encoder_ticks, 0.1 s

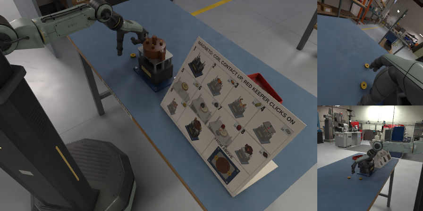R joints 40 -11 99 0 -51 0, 414 -256 60, 0 0 -100, 76 -65 0, 108, tips 20 -8 149, 31 120 150, 8 120 150, -13 48 79. Torso joints 830. Base. Camera -461 -545 738, 63 12 -77, 17 -99 -2
2507,1921,3179,2051,1465,2047,108,20,-8,149,31,120,150,8,120,150,-13,48,79,830,0,0,2048

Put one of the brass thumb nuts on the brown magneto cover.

2507,1920,3177,2051,1468,2048,109,20,-7,149,31,120,150,8,120,150,-13,48,79,830,0,0,2048
